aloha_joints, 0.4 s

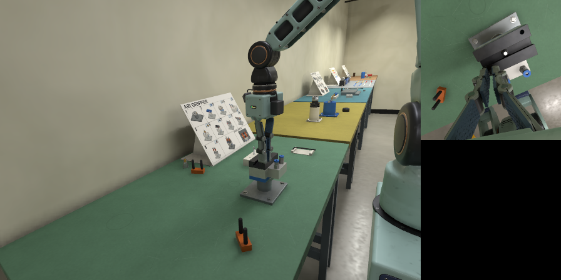R joints 81 15 71 125 -18 51 13, 373 -101 144, 0 0 -100, -22 -98 0, 8. Torso joints 356. Base. Camera 115 488 400, 58 -76 -30, -80 -59 -8
[1.418, 0.254, 1.244, 2.183, -0.306, 0.896, 0.234, 0.05, 0.356, 0.000, 0.000, 0.000]

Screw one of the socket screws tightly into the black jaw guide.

[1.238, 0.171, 1.026, 2.188, -0.193, 0.869, 1.026, 0.00, 0.356, 0.000, 0.000, 0.000]
